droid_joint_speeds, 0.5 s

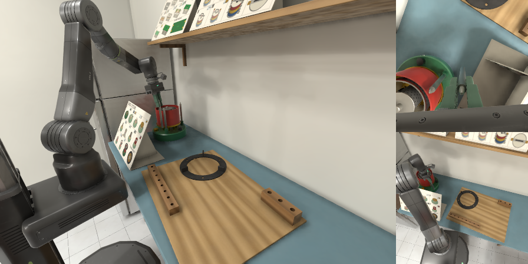R joints -31 33 81 -11 69 106, 538 171 271, 6 -17 -98, -94 -34 0, 13. Torso joints 500. Base. Camera -14 -732 520, 63 67 -39, 72 -70 -4

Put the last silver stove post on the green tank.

[-0.32, 0.30, -0.50, 0.06, 0.27, 0.43, 0.93, 0.000, 0.000, 0.000, 0.000]
